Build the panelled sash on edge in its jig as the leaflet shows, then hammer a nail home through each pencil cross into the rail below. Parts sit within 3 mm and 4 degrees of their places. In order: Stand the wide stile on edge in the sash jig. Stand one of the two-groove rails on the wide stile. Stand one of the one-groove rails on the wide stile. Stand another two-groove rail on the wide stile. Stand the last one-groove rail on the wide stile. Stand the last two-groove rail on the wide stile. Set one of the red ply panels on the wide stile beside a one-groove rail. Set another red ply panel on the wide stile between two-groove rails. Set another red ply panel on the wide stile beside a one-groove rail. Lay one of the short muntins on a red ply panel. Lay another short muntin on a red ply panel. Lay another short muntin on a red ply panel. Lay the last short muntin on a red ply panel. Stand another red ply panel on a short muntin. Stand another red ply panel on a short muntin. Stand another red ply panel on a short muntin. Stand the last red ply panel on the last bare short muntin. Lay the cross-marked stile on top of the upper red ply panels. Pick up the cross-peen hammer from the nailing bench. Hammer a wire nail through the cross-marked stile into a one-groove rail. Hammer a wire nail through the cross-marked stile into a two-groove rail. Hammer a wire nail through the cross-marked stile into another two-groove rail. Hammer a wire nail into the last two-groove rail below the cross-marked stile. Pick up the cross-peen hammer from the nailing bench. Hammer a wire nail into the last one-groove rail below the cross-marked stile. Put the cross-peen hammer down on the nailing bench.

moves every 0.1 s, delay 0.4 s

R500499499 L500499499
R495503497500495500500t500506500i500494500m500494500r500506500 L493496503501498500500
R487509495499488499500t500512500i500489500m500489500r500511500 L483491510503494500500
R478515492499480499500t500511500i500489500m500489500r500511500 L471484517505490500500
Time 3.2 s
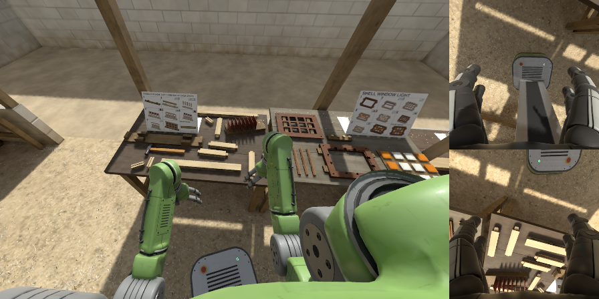C552 R543664332500600500403500475126t518426647i518574647m482574647r482426647e546627260 L455671309500600500597500525126t518574647i518426647m482426647r482574647e450630235 E486553

R470519490499474499500t500509499i500490499m500490499r500511499e500505492 L461479522506486500500
R466522488499470499500t500506500i500489500m500489500r500511500e501504491 L454476523507485501500
R465524487499469499500t500505500i500489500m500489500r500511500 L451475520507485501500
R465524486499468499500t500505500i500488500m500488500r500512500 L449475516506485502500
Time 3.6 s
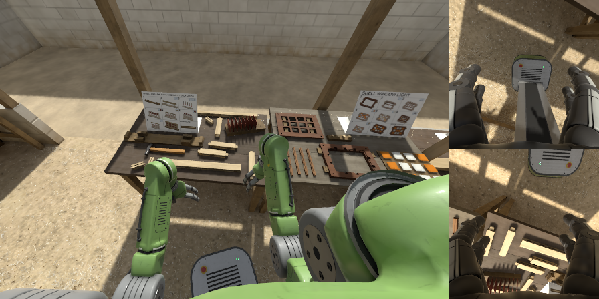C552 R539667330501600499408501461110t518437647i518563647m482563647r482437647e546628259 L449668313500600504595499532126t518574647i518426647m482426647r482574647e450630238 E486553

R465524484499468500500t500507500i500489500m500489500r500511500 L449474513506485502500
R465523482500468501500t500508500i500496500m500496500r500504500 L448474509506486503500
R465524480500469502500t500508500i500495500m500495500r500504500 L447474505507486503500
R465524477500469502500t500509500i500497500m500497500 L449474501506487503500
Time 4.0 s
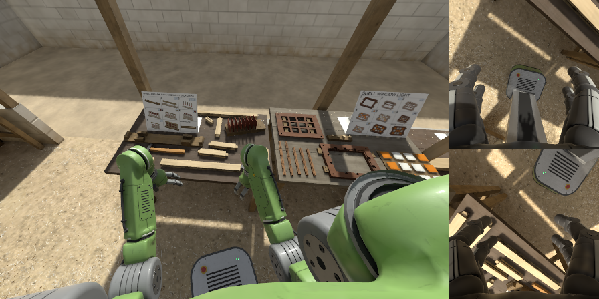C552 R525677325504600498434501425090t518444647i518550647m482550647r482450647e546631256 L429658322498599512586495551126t518574647i518426647m482426647r482574647e447627246 E486553

R466524475500469502500t500501500i500491499m500491499r500509499 L452475498505487503500
R467523474500469503500t500513499i500474496m500474496r500526496 L459478496504489503500
R469523473500470503500t500501500i500501500m500501500r500499500 L468483496504492503500
R475520475500475503500t500501500r500492501 L482490496502495502500e495495502
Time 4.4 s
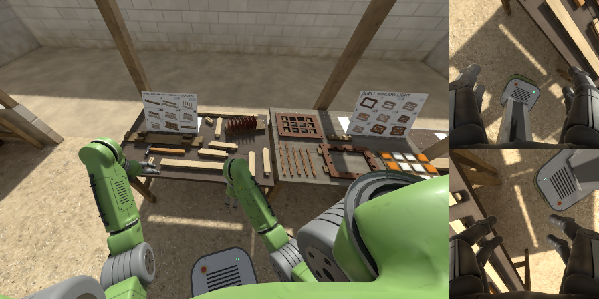C552 R510687318504600499473500404073t518455647i518543647m482543647r482457647e548634253 L408648325492598520574492567126t518574647i518426647m482426647r482574647e441624252 E486553

R481515479500481503500t500496500 L493495498e499496500
R489509486500488503500 Le501498499
hold
R500500498500499501500 L502499499500500501500
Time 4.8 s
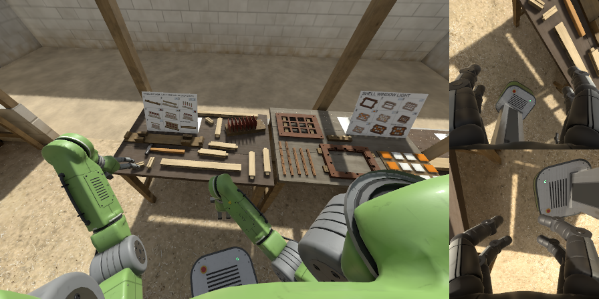C552 R498697307502600500514500401061t518459647i518536646m482536646r482464646e550636252 L394641324487596523566491575126t518574647i518426647m482426647r482574647e437621254 E486553

hold
hold
B502501499
B508504496
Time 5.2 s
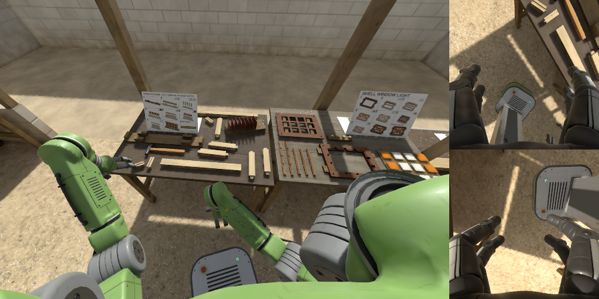C552 R494699304500600500525500403068t518458646i518542647m482542647r482458647e551637252 L393641324486596523565491575126t518574647i518426647m482426647r482574647e437620254 E486553

B516507492
B524511488
B532514484
B539517481
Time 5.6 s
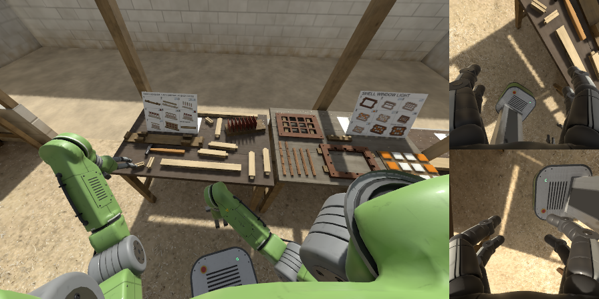C552 R494699304500600501525501403068t518458646i518542647m482542647r482458647e550637253 L393641325486596523565492575126t518574647i518426647m482426647r482574647e436621255 E486553

B545520478
B551522475
R500500501 B555524472
B559525471
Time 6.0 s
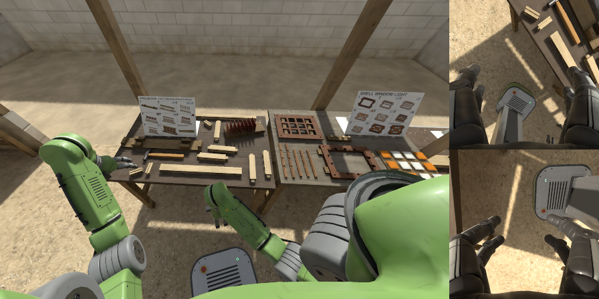C552 R494699305500600501525501403068t518458646i518542647m482542647r482458647e551637253 L393640325486596523565492575126t518574647i518426647m482426647r482574647e436621255 E486553

B560526470
B562527469
B562527469
B561526470
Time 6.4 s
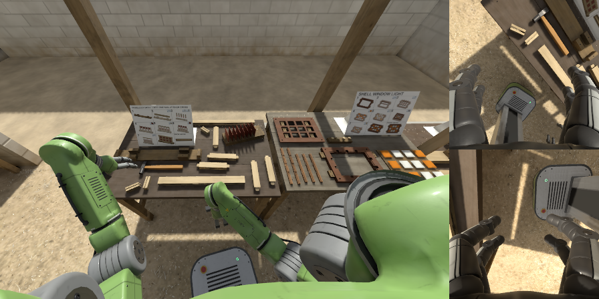C552 R494699304500600500525500403068t518458646i518542647m482542647r482458647e551637252 L394641324486596523565492575126t518574647i518426647m482426647r482574647e437621254 E486553

L501499499 B559525471
B556524472
B550522475
B545520477
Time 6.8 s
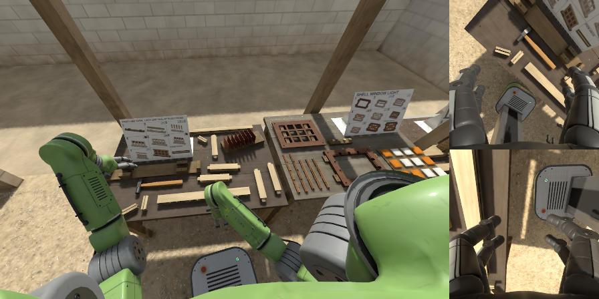C552 R495699304500600500525500403068t518458646i518542647m482542647r482458647e552637251 L394641324486596523565492575126t518574647i518426647m482426647r482574647e438620254 E486553

B539517480
B532514484
B524511488
B516508492
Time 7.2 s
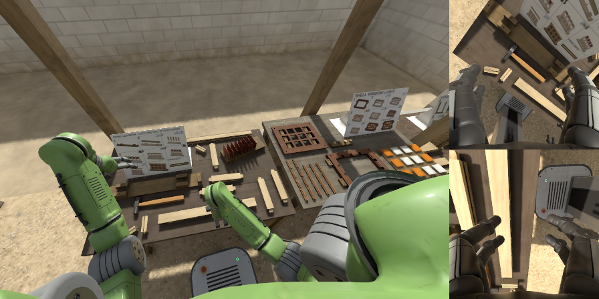C553 R495699303500600500525500403068t518458646i518542647m482542647r482458647e552637250 L394641324486596523565492575126t518574647i518426647m482426647r482574647e438620252 E486553

B509504496
hold
hold
hold
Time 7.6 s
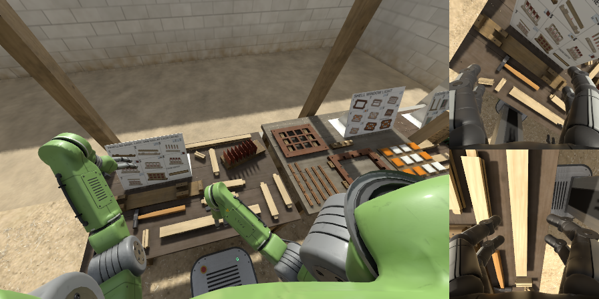C553 R495699303500600500525500403068t518458646i518542647m482542647r482458647e552637250 L394641323486596523565492575126t518574647i518426647m482426647r482574647e438620252 E486553

hold
hold
hold
hold
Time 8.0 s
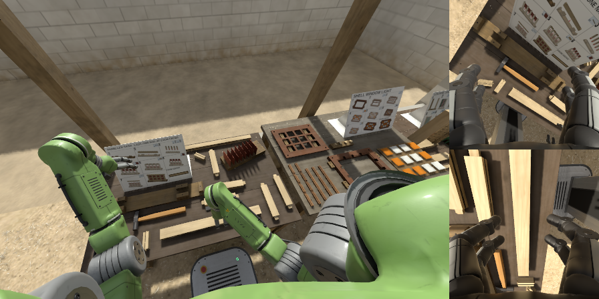C552 R494699304500600501525501403068t518458646i518542647m482542647r482458647e551637252 L393641324486596523565492575126t518574647i518426647m482426647r482574647e437620254 E486553

hold
hold
hold
R501501499 L501500499
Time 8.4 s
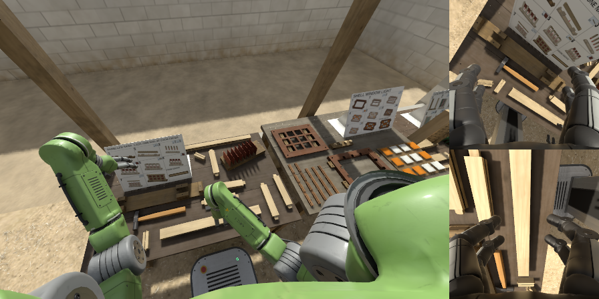C552 R495699304500600500525500403068t518458646i518542647m482542647r482458647e551637251 L394641324486596523565492575126t518574647i518426647m482426647r482574647e437620254 E486553

R500506500e500507500 L501506500e500506501
R500515500e500515500 L500515500e500515500
R500522500e500521500 L500522499e500522500
R501525499e500523500 L501525499e500525499
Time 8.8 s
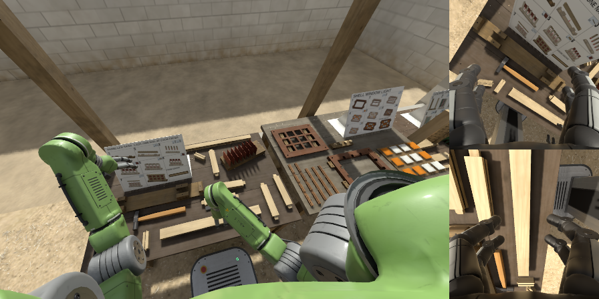C552 R494699304500600500525500403068t518458646i518542647m482542647r482458647e551637252 L393641324486596523565492575126t518574647i518426647m482426647r482574647e437621254 E486553

R501525499e500524500 L501525499e500525499
R501522499e500523500 L501521499e500523500
R500514499e500519500 L501513499e499517501
hold
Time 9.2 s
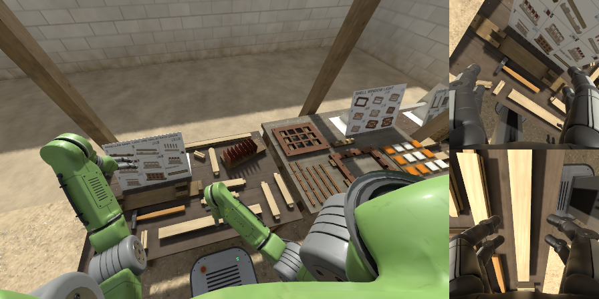C552 R494700304500600500525500403068t518458646i518542647m482542647r482458647e551637252 L394642324486596523565492575126t518574647i518426647m482426647r482574647e437621253 E486553

hold
hold
hold
hold
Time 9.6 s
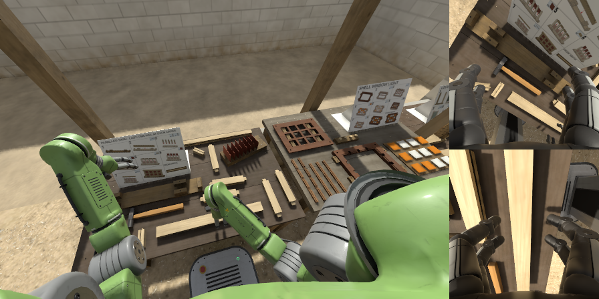C552 R494699304500600500525500403068t518458646i518542647m482542647r482458647e551637252 L394641324486596523565492575126t518574647i518426647m482426647r482574647e437620254 E486553

R503514503
R505528506500501500500
R505533505
R503530503
R502526501
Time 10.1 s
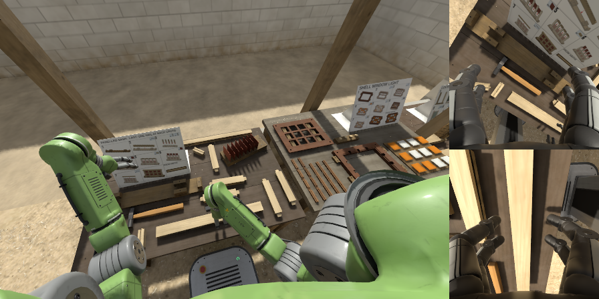C552 R494699304500600500525500403068t518458646i518542647m482542647r482458647e551638252 L394641324486596523565492575126t518574647i518426647m482426647r482574647e437621254 E486553

R501523499
R501513499
R501505499
hold
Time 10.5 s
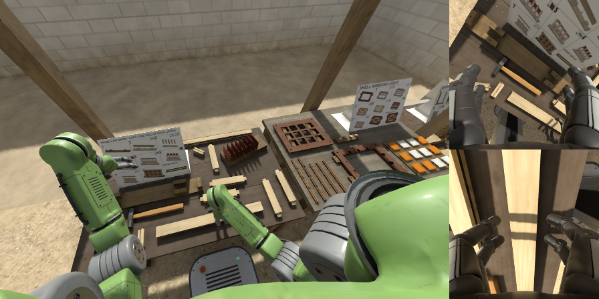C552 R496713306500600500524500403068t518458646i518542647m482542647r482458647e550640253 L394641324486596523565492575126t518574647i518426647m482426647r482574647e437621254 E486553

hold
hold
hold
hold
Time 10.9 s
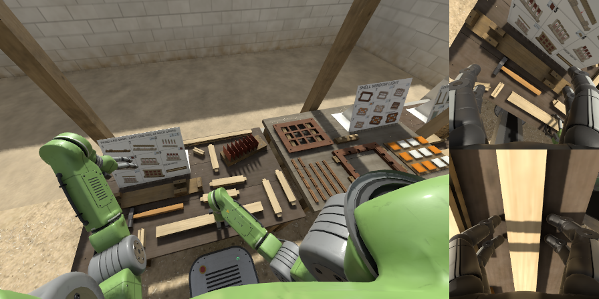C552 R496717306500600500524500403068t518458646i518542647m482542647r482458647e550641253 L394641324486596523565492575126t518574647i518426647m482426647r482574647e437621254 E486553

R501499499
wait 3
Rt500505500i500495500m500495500r500505500
hold
Rt500505500i500495500m500495500r500505500
Rt500505500i500495500m500495500r500505500
Rt500505500i500495500m500495500r500505500
Rt500505500i500495500m500495500r500505500
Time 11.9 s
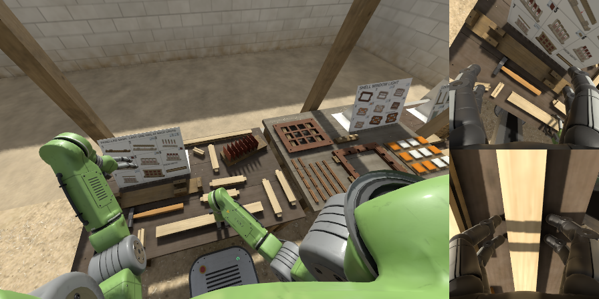C552 R496717306500600500524500403062t518461646i518539647m482539647r482461647e550641253 L394641324486596523565492575126t518574647i518426647m482426647r482574647e437621254 E486553

Rt500505500i500495500m500495500r500505500
Rt500505500i500495500m500495500r500505500
Rt500505500i500495500m500495500r500505500
Rt500501500i500499500m500499500r500501500
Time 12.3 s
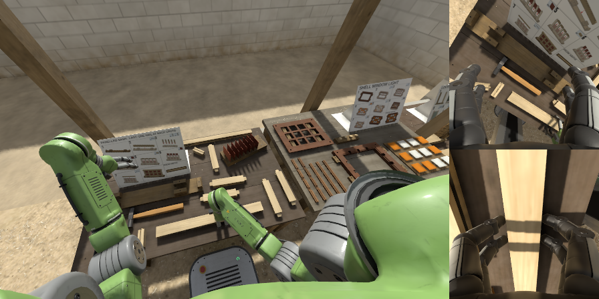C552 R496717306500600500524500403050t518467647i518533647m482533647r482467647e550641253 L394641324486596523565492575126t518574647i518426647m482426647r482574647e437621254 E486553

Rt500513497i500481495m500481495r500519495
Rt500526490i500464485m500464485r500536485
Rt500535484i500453475m500453475r500547475
Ri500455476m500455476
R500499499t500533485i500455477m500455477r500546476
hold
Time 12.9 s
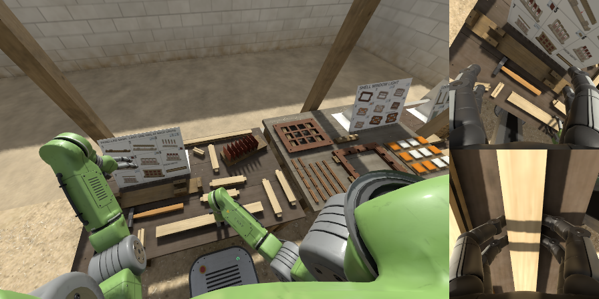C552 R496717306500600500524500403041t518472646i518528646m482528646r482471646e550641253 L394641324486596523565492575126t518574647i518426647m482426647r482574647e437621254 E486553

hold
R500486499 L514505497505496498500t500494500i500506500m500506500r500494500
R500474501 L528512495510492496500t500489500i500511500m500511500r500489500
R498466507498500500500 L542519492515488495500t500489500i500512500m500512500r500488500
R496466516495498499500 L550523491518485494500t500491500i500511500m500511500r500489500
R490470532491496497500 L555525491519484493500t500494500i500511500m500511500r500489500
R486474546487494496500 L556525492520484492500t500495500i500511500m500511500r500489500
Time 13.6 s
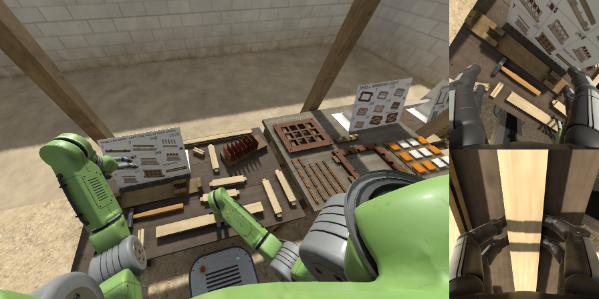C552 R496716306500600500524500403040t518472646i518528646m482528646r482472646e550641252 L395642324486596525564489576126t518572647i518428647m482428647r482572647e438622252 E486553

R483475555485494496500 L556526492521484492500t500495500i500511500m500511500r500489500
R483474557485493496500 L556526492521483491500t500493500i500511500m500511500r500489500
R484475553486493496500 L555525492520483491500t500492500i500511500m500511500r500489500
R485477547487494496500 L554525492520484492500t500491500i500511500m500511500r500489500
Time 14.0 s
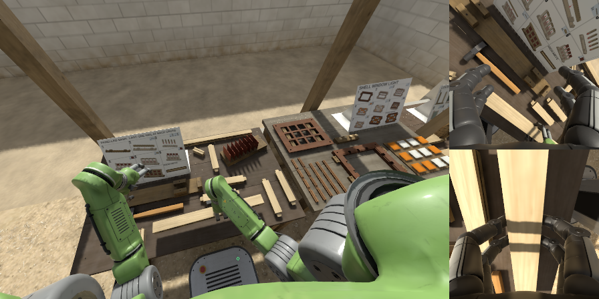C552 R493703315504600492527491404040t518472646i518528646m482528646r482472646e538637266 L417652322486587547544463582097t518558647i518445647m482445647r482555647e451639229 E486553

R488481537490496497500e469457557 L554525491520485493500t500491500i500505500m500505500r500495500
R491484528493497498500 L555525492521485493500t500491500i500505500m500505500r500495500
R496490516496498499500 L556525493521485493500t500492500
R499495507 L557525494521485492500t500499499i500506499m500506499r500494499
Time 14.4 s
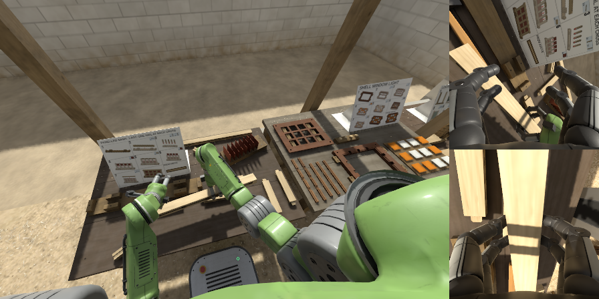C552 R487693336512595471535468412040t518472646i518528646m482528646r482472646e521623294 L440662319481573565518438576076t518550647i518458647m482458647r482542647e448640203 E486553

L551526501520486492500t500490498i500518496m500518496r500482496
R502498499501500502500 L541527510517487493500t500497500i500499500m500499500r500501500
L522523517510491495500
L504516519
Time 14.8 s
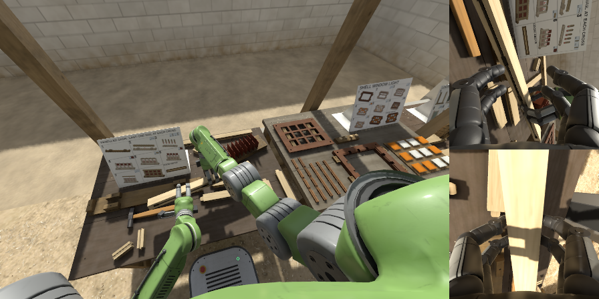C552 R484688346517591462537458417040t519472646i518528646m482528646r482472646e514612307 L462672316471555579498418556059t518539647i518464647m482464647r482536647e431642210 E486553

L494508514
Li500499500m500499500r500501500
R499498499 L498500500
hold
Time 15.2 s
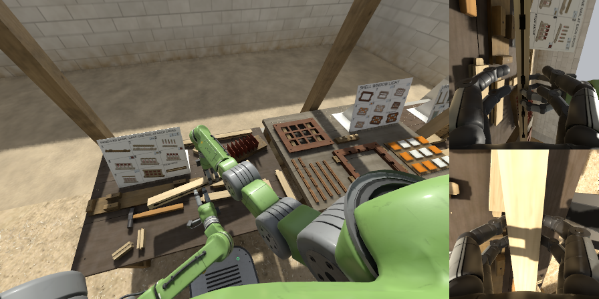C553 R484688346516591463537459417040t519472646i518528646m482528646r482472646e514613306 L474681321462540583483409537053t518536647i518466646m482466646r482534646e438646222 E486553

hold
hold
L501499499
L501498498
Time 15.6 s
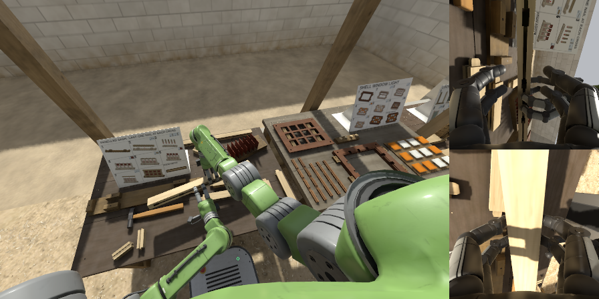C553 R484688346516591463537459417040t519472646i518528646m482528646r482472646e515613306 L473683324462541583483409537055t518536647i518464647m482464647r482536647e440646222 E486553

hold
hold
L501500499
R501498499
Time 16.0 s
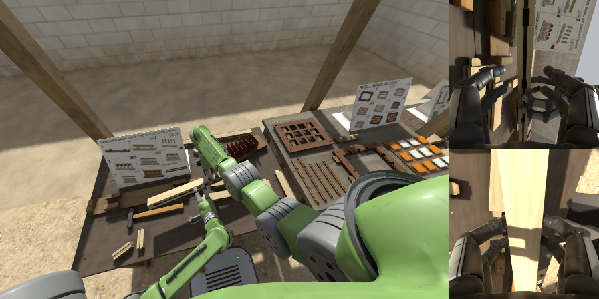C553 R484688346516591463537459417040t519472646i518528646m482528646r482472646e514613306 L473683324462541583483409538055t518536647i518464647m482464647r482536647e439646221 E486553

L499501502501500500500
L495505510
L491508517501500499500
L491509520
L492509518
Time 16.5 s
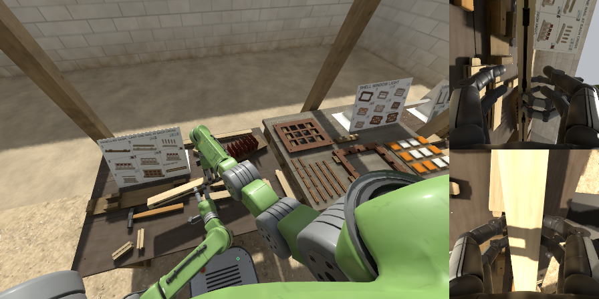C553 R484688346516591463537459417040t519472646i518528646m482528646r482472646e514613306 L473683324462541583483409538055t518536647i518464647m482464647r482536647e439646222 E486553

L493508516501500500500
L494506513
hold
hold
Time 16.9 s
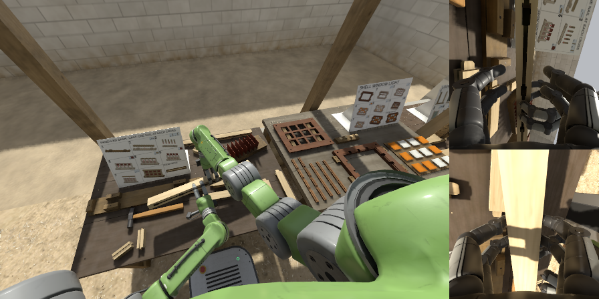C553 R484688346516591463537459417040t519472646i518528646m482528646r482472646e514613306 L469686331462541583482409537055t518536647i518464647m482464647r482536647e443647223 E486553

hold
hold
Lt500498500i500502500m500502500r500498500
Lt500495500i500505500m500505500r500495500
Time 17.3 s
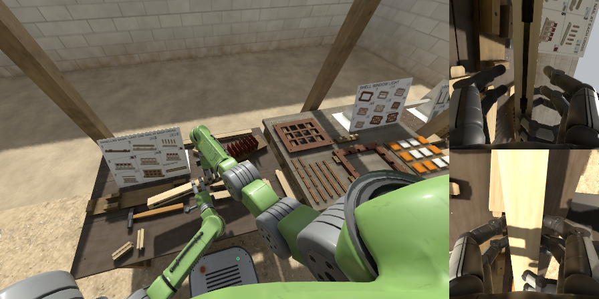C553 R484688346516591463537459417040t519472646i518528646m482528646r482472646e514613306 L467688336463540584482408536055t518536647i518464647m482464647r482536647e445647224 E486553

Lt500495500
Lt500495500i500505500m500505500r500495500
Lt500495500i500505500m500505500r500495500
Lt500495500i500505500m500505500r500495500
Lt500495500i500505500m500505500r500495500
